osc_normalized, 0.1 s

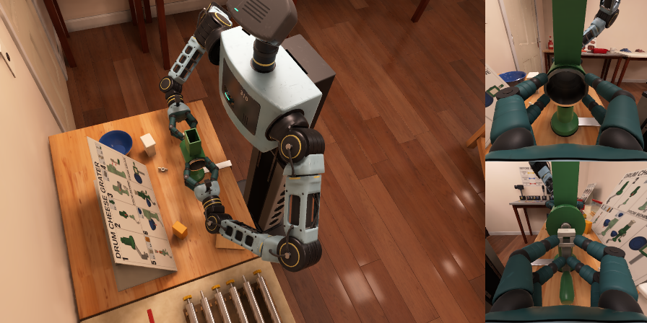R 222 -151 120, 20 97 -11, 98 -20 1, 17, tips 19 -16 129, 19 18 130, -19 8 128, -19 -8 128. L 248 -9 140, -17 -99 0, -99 17 2, 50, tips 19 33 130, 19 -33 131, -19 -33 131, -19 33 131. Base. Camera 548 602 1301, -33 -41 -85, -86 51 8

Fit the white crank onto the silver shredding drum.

[0.003, 0.008, 0.001, 0.000, 0.000, 0.000, 0.95, 0.000, 0.000, 0.000, 0.000, 0.000, 0.000, 0.000, 0.000, 0.000, 0.000, 0.000, 0.000, -0.001, -0.002, 0.002, 0.000, 0.000, 0.000, 0.37, 0.000, 0.000, 0.000, 0.000, 0.000, 0.000, 0.000, 0.000, 0.000, 0.000, 0.000, 0.000, 0.000, 0.000, 0.000]
